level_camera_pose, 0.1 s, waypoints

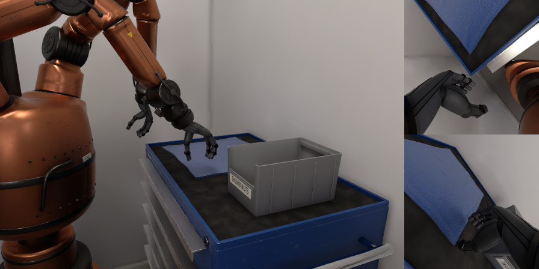R -10 299 840, 0 100 0, 91 0 42, 47, tips 12 10 104, 18 69 105, 3 69 105, -10 70 102. L -250 292 1093, -64 74 -18, -55 -61 -57, 47, tips 13 -10 105, 18 -69 106, 3 -69 106, -10 -70 102. Camera 363, 0 27 96, 100 0 0
R498575460500600500591500542047t500500500i500500500m500500500r500500500 L438573523436574482445439443047t500500500i500500500m500500500r500500500

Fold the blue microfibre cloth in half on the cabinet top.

L440571528437577492441445441047i500501500
